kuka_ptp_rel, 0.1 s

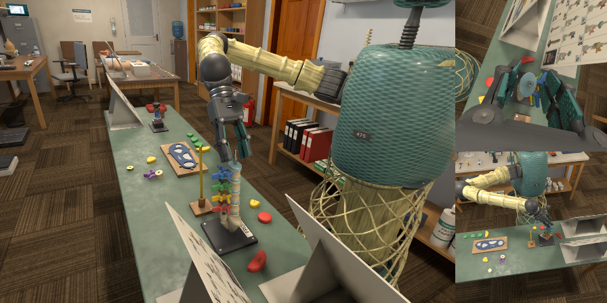R joints 114 52 72 113 118 54 -26, 701 -95 1018, 11 55 -83, 98 -19 0, 45. Torso joints 556. Base. Camera 1103 365 1316, -57 -70 -44, -78 62 3

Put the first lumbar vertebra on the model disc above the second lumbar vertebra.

PTP_REL {A1 0.35, A2 1.79, A3 0.67, A4 -0.70, A5 1.75, A6 2.52, A7 -3.33}
GRIP(57.8)
